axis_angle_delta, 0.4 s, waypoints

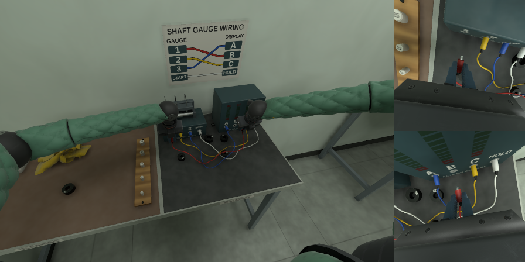R 751 -412 91, 42 0 -91, -1 -100 -1, 12. L 753 -31 89, 13 0 -99, -1 -100 0, 13. Base. Camera 145 -23 739, 69 -16 -70, -22 -98 0

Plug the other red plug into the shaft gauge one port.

right position: 3.5 -0.1 -3.5; rotation: -0.42 -0.61 -0.68 0.2; gripper: 0.0
left position: 3.6 -0.1 -3.5; rotation: -0.17 -0.94 0.30 0.5; gripper: 0.0
base: 0.0 0.0 0.0
